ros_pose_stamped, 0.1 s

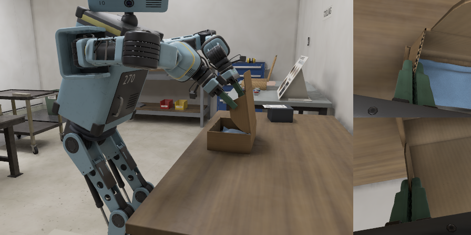R 555 -111 181, 73 5 -68, -8 100 -2, 3. L 563 121 182, 56 -4 -83, -10 -100 -1, 3. Base. Camera 686 -1149 378, -31 92 -23, 95 32 -1
right_pose: {position: {x: 0.5553, y: -0.1115, z: 0.1805}, orientation: {x: -0.040, y: 0.916, z: 0.008, w: 0.398}}
right_gripper: {position: 0.0025}
left_pose: {position: {x: 0.5633, y: 0.1207, z: 0.1819}, orientation: {x: 0.954, y: -0.049, z: 0.295, w: 0.008}}
left_gripper: {position: 0.0025}
base: {forward: 0.0000, left: 0.0000, turn_left: 0.000}

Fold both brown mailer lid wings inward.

right_pose: {position: {x: 0.5510, y: -0.1048, z: 0.1771}, orientation: {x: 0.008, y: 0.908, z: -0.004, w: 0.418}}
right_gripper: {position: 0.0032}
left_pose: {position: {x: 0.5589, y: 0.1153, z: 0.1787}, orientation: {x: 0.950, y: -0.001, z: 0.312, w: 0.001}}
left_gripper: {position: 0.0032}
base: {forward: 0.0001, left: -0.0001, turn_left: 0.000}
